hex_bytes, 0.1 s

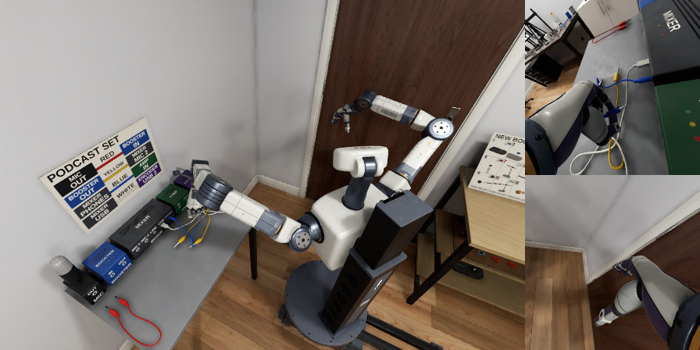R 426 707 1164, 0 100 0, -45 0 89, 96, tips 15 -12 123, 21 106 124, 4 106 125, -13 107 122, -28 104 102. L -315 897 711, -10 99 0, 4 0 100, 0, tips 18 -35 105, 19 -55 107, 7 -45 62, -11 -43 56, -22 -41 51. Base. Camera 939, 0 68 74, 100 0 0

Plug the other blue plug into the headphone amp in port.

80080080080080080000080080080080080080080080080080080080080080080082A81181A7EA8198C4FFD800800800800800800800800800800800800800800800800800800
